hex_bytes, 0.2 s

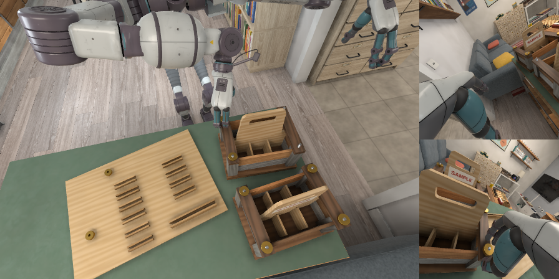R 10 610 451, 0 100 0, -27 0 -96, 42, tips 21 27 153, 34 90 154, 9 89 154. L 477 477 605, 1 100 0, -34 0 94, 119, tips 21 14 152, 30 -130 154, 6 -130 154. Camera 1523, -6 86 50, 100 7 0

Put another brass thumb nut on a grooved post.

7F580A74D800800800A918008008008008008008017F18018017FF800800800800000800800800800800800800800800
